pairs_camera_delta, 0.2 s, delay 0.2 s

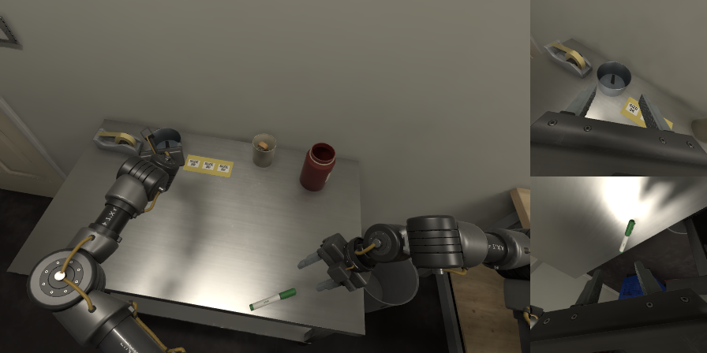R 110 229 687, -60 50 62, 64 77 -1, 56. L -307 -85 909, -24 -37 90, 97 -17 19, 75. Camera 876, 8 -56 -83

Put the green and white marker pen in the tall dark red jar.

R: position x=-20 y=+34 z=+51 rotation rx=-10.1 ry=+14.4 rz=+6.2 | L: position x=+0 y=+0 z=-1
